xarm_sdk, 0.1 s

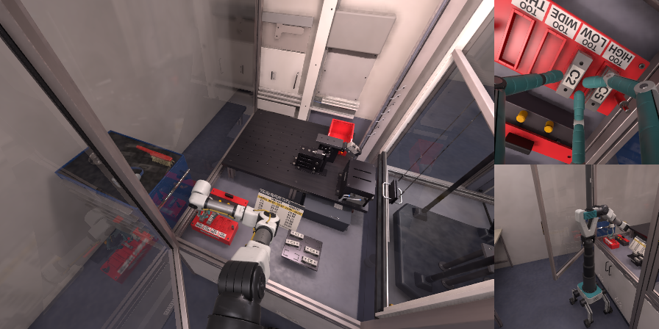R 313 -632 132, 0 -1 -100, 97 -24 0, 25, tips 0 -27 199, 10 10 197, -10 10 197. Base. Head -80 49. Camera -13 -90 1293, 11 -64 -76, -99 -17 0
arm.set_servo_cartesian([313.1, -632.2, 132.5, 179.9, 0.5, 76.1])
arm.set_gripper_position(119)
arm.move_thumb(0.0, -27.2, 198.8)
arm.move_index(10.5, 10.1, 196.9)
arm.move_middle(-10.1, 10.0, 197.0)
base.move(0.0, 0.0, 0.0)
head.move(-80.2, 48.8)

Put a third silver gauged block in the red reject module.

arm.set_servo_cartesian([269.1, -627.1, 170.2, 180.1, 0.5, 69.3])
arm.set_gripper_position(210)
arm.move_thumb(0.0, -30.4, 199.3)
arm.move_index(23.0, 14.3, 199.0)
arm.move_middle(-22.6, 14.2, 199.1)
head.move(-80.0, 48.8)
